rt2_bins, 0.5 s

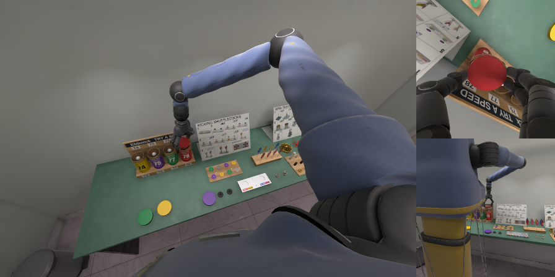R 731 -47 258, 11 8 -99, -58 81 0, 78, tips 0 -49 176, 15 52 178, -15 51 178. Base. Camera 134 -29 932, 63 -20 -75, -30 -95 0

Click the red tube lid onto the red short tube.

0 143 125 117 128 128 128 149 128 128 128 128 128 128 128 128 128 128 128 128
